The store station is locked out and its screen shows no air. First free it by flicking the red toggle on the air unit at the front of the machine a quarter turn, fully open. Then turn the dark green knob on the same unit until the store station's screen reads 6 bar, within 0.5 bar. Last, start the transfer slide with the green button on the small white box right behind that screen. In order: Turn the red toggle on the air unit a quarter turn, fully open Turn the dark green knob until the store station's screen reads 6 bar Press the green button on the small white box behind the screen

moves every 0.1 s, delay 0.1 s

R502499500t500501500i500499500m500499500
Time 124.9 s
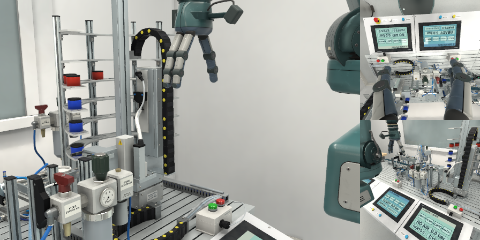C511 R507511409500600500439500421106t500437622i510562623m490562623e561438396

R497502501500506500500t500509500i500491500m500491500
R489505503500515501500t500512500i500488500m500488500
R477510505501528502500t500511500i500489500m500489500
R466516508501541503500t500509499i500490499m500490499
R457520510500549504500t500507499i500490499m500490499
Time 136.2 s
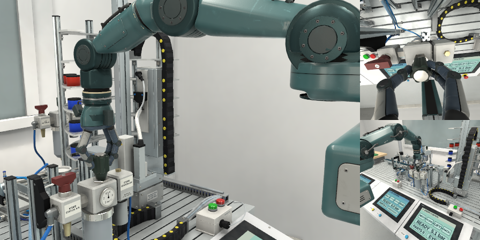C511 R457558440499600501566500575026t500478621i510518622m490519622e504483409

hold
hold
hold
hold
hold
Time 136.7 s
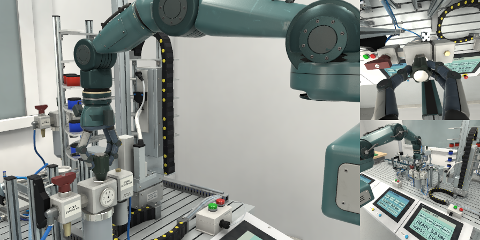C511 R457558440499600501566500575026t500478621i510518622m490519622e505483409

hold
hold
hold
hold
hold
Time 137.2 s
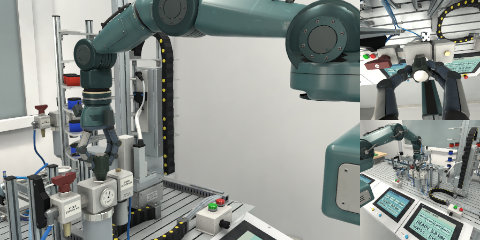C511 R457558440499600501566500575026t500478621i510518622m490519622e505483409

hold
hold
Rt500526489i500486496m500480492
hold
Rt500520492i500489497m500485494
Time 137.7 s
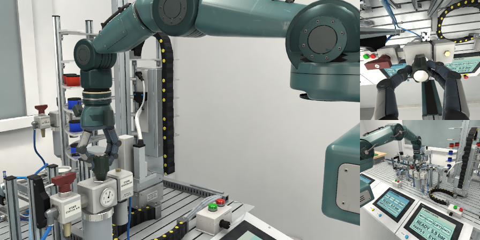C511 R457558440499600501566500575026t500478621i510518622m490519622e505483409

Rt500507498i500496499m500495499
Rt500499500i500501500m500501500
Rt500498500i500502500m500502500
R502499500t500498500i500504500m500504500
Rt500497500i500505500m500505500
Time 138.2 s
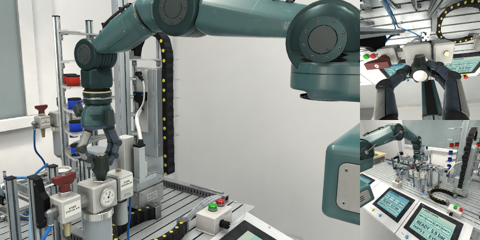C511 R457558440499600501566500575029t500475622i510518622m490520622e505483410

Rt500492500i500513501m500512501
Rt500491500i500512501
Rt500495501i500509501m500507501
hold
R502498500
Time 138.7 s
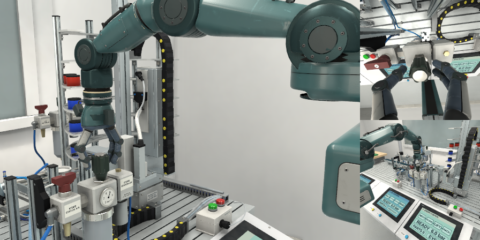C511 R457558440499600501566500575049t500467622i510531623m490531623e505483410

R503491500
R503483500
R506474502e506486503
R512470508
R526482522501501501500
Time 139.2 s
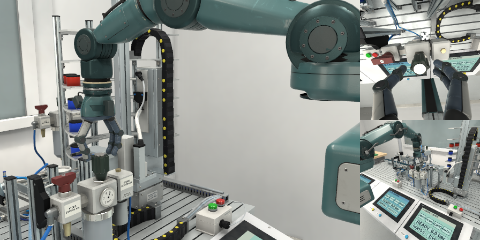C511 R457553440499600501566500575050t500467623i510532623m490531623e506478410

R538499534503502502500
R543510540505503503500
R543514541506505504500t500504500i500496500m500496500
R543515540507505504500t500512500i500488500m500488500
R543515539508505504500t500512500m500488500
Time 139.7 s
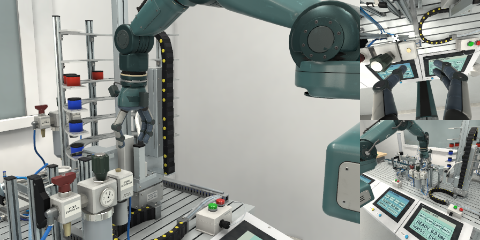C511 R476551458494600508570498572049t500468623i510531623m490531623e517468418

R542515540508505505500t500513500i500488500m500488500
R542517540507505505500t500504499i500497500m500498500
R542519540507505505500t500513496i500491498m500491498
R541520540507505505500t500502500i500497500m500498500
R539522539507505506500t500511496i500491497m500491497
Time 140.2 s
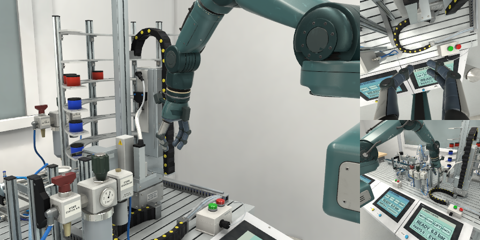C511 R498560480487597522576495565022t500482622i510519623m490519623e530469430

R538524539508505506500t500498502i500499501m500499501
R536527539507505506500t500506498i500495499m500495499
R532529537506504505500t500496502i500502501m500501501
R525528531505503504500t500497501i500501501m500501501
R517525524504502503500
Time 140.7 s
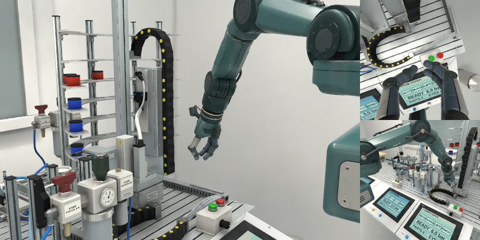C511 R517574502480592535582496557009t500489621i510513622m490513622e544481444

R510519515
R505512508
R502506503
hold
R500499498
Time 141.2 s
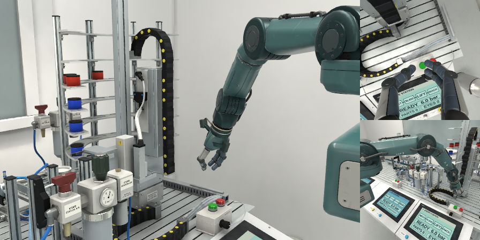C511 R523584510479590538583496555015t500485622i510515623m490514623e549494449

hold
hold
R500503498e501505501
R500511498e501513501
R501518499e500520500
